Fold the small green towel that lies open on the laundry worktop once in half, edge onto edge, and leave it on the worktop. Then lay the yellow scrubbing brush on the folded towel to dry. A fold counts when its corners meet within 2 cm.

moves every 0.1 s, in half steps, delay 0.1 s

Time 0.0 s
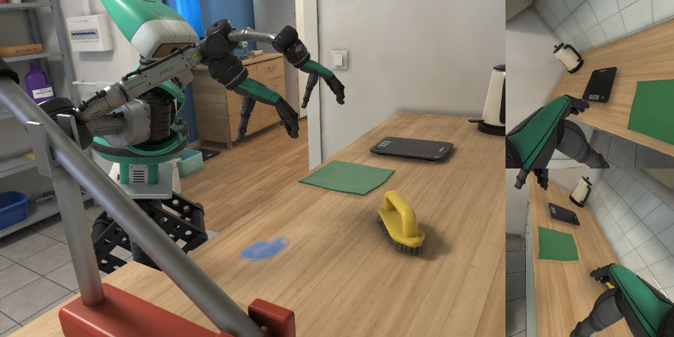C520 R501566486500600500599500516096t515488623i521606624m504606625r487607622l472604602e406545444 L547572582499600500401499484096t515512623i521394624m504394625r487393622l472396602e471521648

hold
Rm500498500
Ri498500500m500481499r500489501l500498501
Ri496500500m500456485r500458494l502476507
Ri495500500m502446462r502437467l506446496
Rm502461457r503451448l507440468
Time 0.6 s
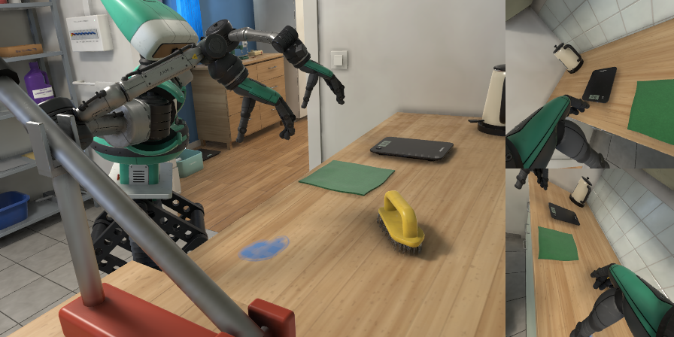C520 R501566487500600501599500516085t515488623i518605624m504570616r487575619l473587608e406545444 L547572582499600500401499484096t515512623i521394624m504394625r487393622l472396602e471521648

Ri498500500m502484471l505464455
Rl501490466
Rm500499494l500501485
Ri500499500m500500495r500501495
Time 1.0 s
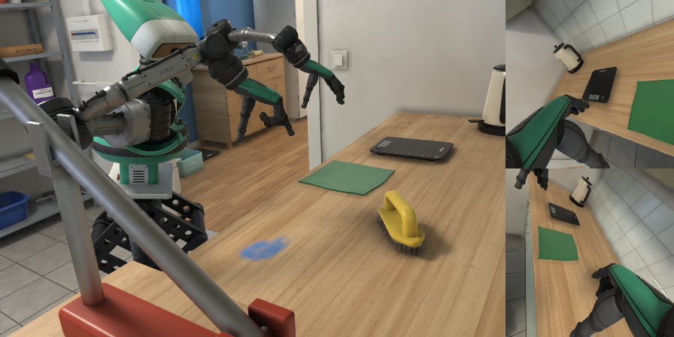C520 R501566486500600501599500516072t515488623i515605624m506544579r490539571l479538564e406545444 L547572582499600500401499484096t515512623i521394624m504394625r487393622l472396602e471521648

R505502508500502500500t500506501i500494501l500501497 L499500510
R514508521500506500500t500511501i500489501 L496500524
R528518544500514500500t500512501i500486501 L490500553
R544528565500522502500t500513500i500486500 L487498579
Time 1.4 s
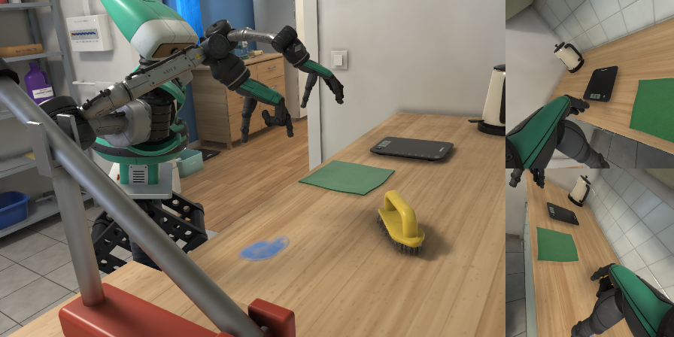C520 R503567489500600501599500513058t515496624i515596625m506544574r490540566l478539560e408544443 L546572585499600500401499484096t515512623i521394624m504394625r487393622l472396602e471521650

R553534580500526502500t500512500i500487500 L484498598
R560536587500526502500t500513500i500489500 L485500604
R559534583500526500500t500506500i500495500 L484502602500500500500
R555532576502528500500t500504500i500496500e697616534 L484500596e447516563
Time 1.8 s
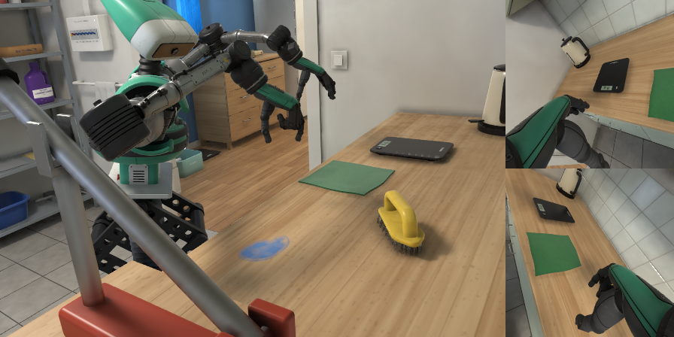C520 R513574505498600501600502496035t515512624i515579625m506544574r490540566l478539559e434545439 L543572605500600500401500484096t515512623i521394624m504394625r487393622l472396602e463524664

R552530574502528500500t500503500e672602560 L484500592e448514555
R553530580500526500500t500503500e651576582 L482498592
R555534586498528500500i500496500e630546587 L483498590
R558538589498528502500t500499500i499500500e610516589 L488500573500500500500
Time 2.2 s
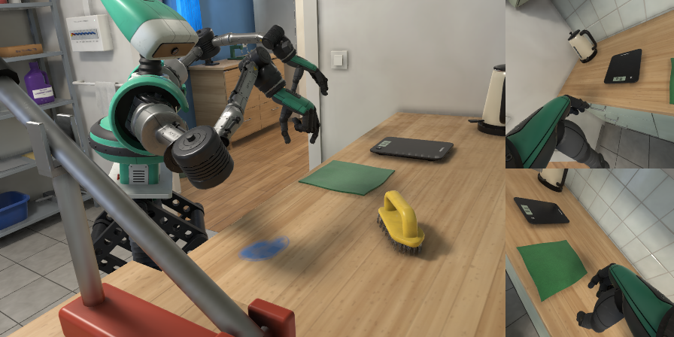C520 R524581520497600503597504477030t515515624i515577625m506544574r490540566l478539559e469565449 L540572623500600500401500484096t515512623i521394624m504394625r487393622l472396602e452527676

R562536589498528502500t500501500e591488585 L494500549
R561538587500528502500i500502500e577474584 L496500520
R559538585500528500500e567464585
R557538584500528500500e560458587 L498500498
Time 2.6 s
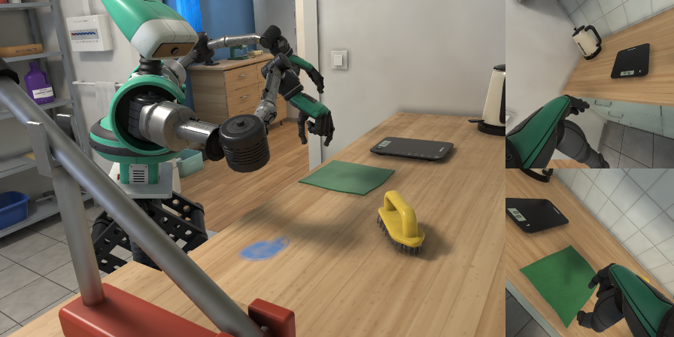C520 R536589538495600502591505458030t515516624i515577625m506544574r490540566l478539559e489565467 L539572632500600500401500484096t515512623i521394624m504394625r487393622l472396602e446530681

R551538580500526500500e549458586
R534542567502522500500e534464569
R514546551502514500500e520474548
R491550533e510494529
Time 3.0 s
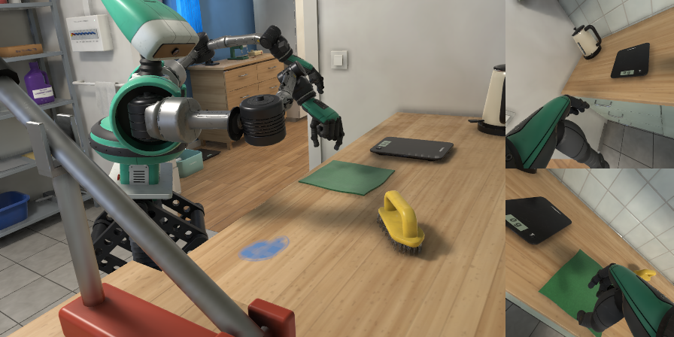C520 R545597554496600503582505443029t515516624i515577625m506544574r490540566l478539559e499557484 L539573632500600500401500484096t515512623i521394624m504394625r487393622l472396602e446530681

R480548522502502500500
R477540514 L500498498
R487526509500500500500
R492512505
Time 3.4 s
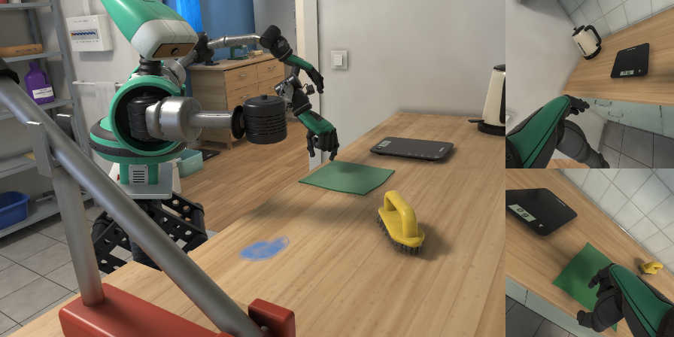C520 R542606558496600503581505442029t515516624i515577625m506544574r490540566l478539559e501558488 L539572632500600500401500484096t515512623i521394624m504394625r487393622l472396602e446530681

R498502502
hold
hold
hold
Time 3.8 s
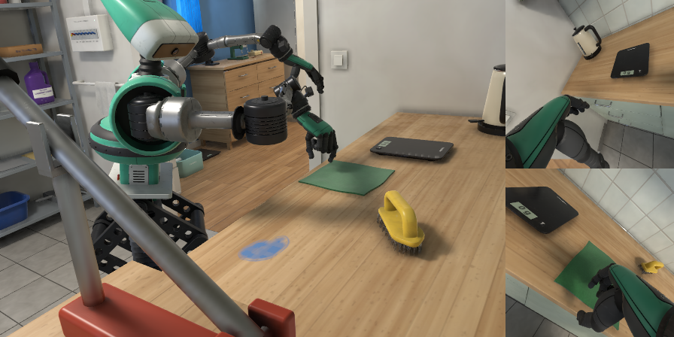C520 R541607558496600503581505442029t515516624i515577625m506544574r490540566l478539559e501559489 L539572632500600500401500484096t515512623i521394624m504394625r487393622l472396602e446530681

hold
R498500500
R498506500
R498510498
R498512498
R498510498
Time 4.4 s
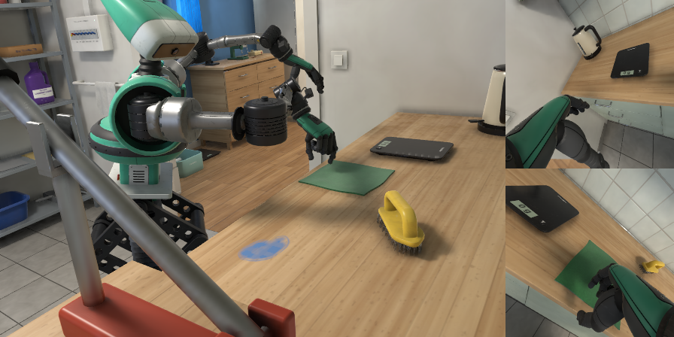C520 R541608558496600503581505442029t515516624i515577625m506544574r490540566l478539559e501559489 L539572632500600500401500484096t515512623i521394624m504394625r487393622l472396602e446530681

R500512500
R500512500
R500512500
R498512500
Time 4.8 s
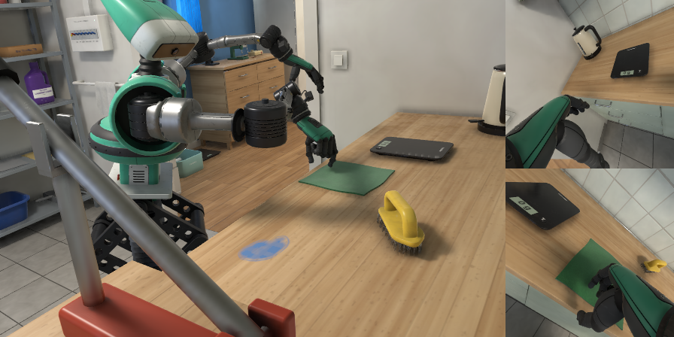C520 R541611558496600503581505442029t515516624i515577625m506544574r490540566l478539559e501561489 L539572632500600500401500484096t515512623i521394624m504394625r487393622l472396602e446530681

R500512500
R500510500
R500510500
R500498500
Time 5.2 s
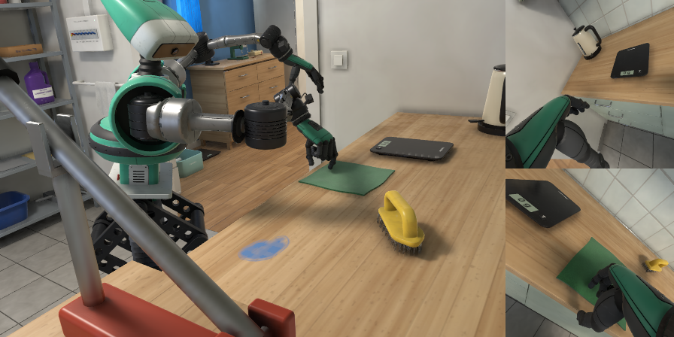C520 R541612558496600503581505442029t515516624i515577625m506544574r490540566l478539559e501562489 L539572632500600500401500484096t515512623i521394624m504394625r487393622l472396602e446530681

hold
R500500500
hold
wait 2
R500504500
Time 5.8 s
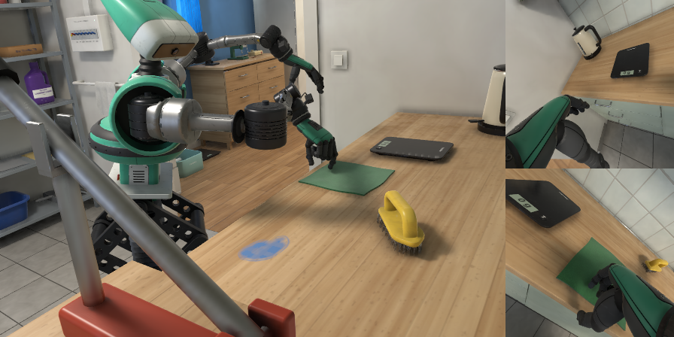C520 R541612558496600503581505442029t515516624i515577625m506544574r490540566l478539559e501562489 L539572632500600500401500484096t515512623i521394624m504394625r487393622l472396602e446530681

R498506500
R491506511
R482506520
R482508520493498493500i500499501
